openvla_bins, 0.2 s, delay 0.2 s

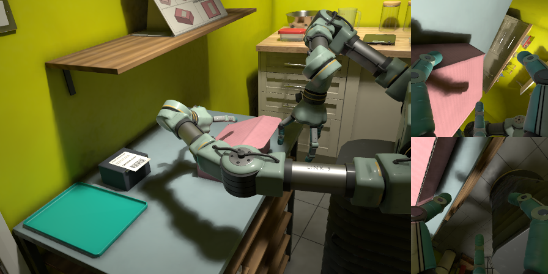R 282 27 953, -7 84 53, 91 26 -31, 103, tips 0 -59 147, 52 30 147, -52 30 147. L 29 -40 1091, 50 7 87, -56 -73 38, 133, tips 0 75 146, 64 -37 146, -64 -37 147. Base. Camera 1413, -8 -88 -48

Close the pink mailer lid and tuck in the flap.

128 128 128 127 128 127 186 128 128 128 128 128 128 128 128 128 128 128 128 128 128 128 240 128 128 128 128 128 128 128 128 128 128 128 128
